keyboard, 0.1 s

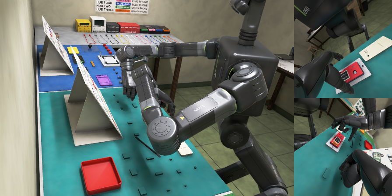R -7 574 1055, 0 100 1, 38 1 -92, 0, tips 21 44 80, 18 47 124, 6 44 75, -10 40 66, -23 38 60. L 128 572 919, 0 100 0, -93 0 -37, 96, tips 15 12 123, 24 -106 124, 6 -106 126, -10 -40 66, -21 -39 60. Base. Camera 634, 6 47 88, 99 -12 0

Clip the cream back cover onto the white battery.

R> w1 L> d11 f2 s15 x8 thumb 0 -6 0 index 0 5 0 middle 0 5 0
